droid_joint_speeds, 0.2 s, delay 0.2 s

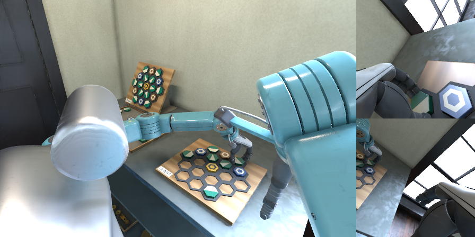R joints 155 59 -65 107 99 -115 50, 482 -297 296, 0 0 -100, 100 0 0, 96, tips 15 -12 123, 21 106 124, 4 106 125. L joints 118 1 -76 51 62 -71 35, 772 -13 38, 0 0 -100, -96 27 0, 39, tips 15 -19 124, 21 -73 125, 4 -73 125. Torso joints 31. Base. Camera 199 -374 550, 51 73 -46, 83 -56 3

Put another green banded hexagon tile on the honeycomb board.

[0.00, 0.00, 0.00, 0.00, 0.00, 0.00, 0.00, 0.00, 0.000, 0.000, 0.000, 0.000, 0.000, 0.000, 0.000, 0.000, 0.000, 0.00, 0.00, 0.00, 0.00, 0.00, 0.00, 0.00, 0.55, 0.000, 0.012, 0.000, 0.000, -0.008, 0.000, 0.000, -0.008, 0.000, 0.000, 0.000, 0.000, 0.00]
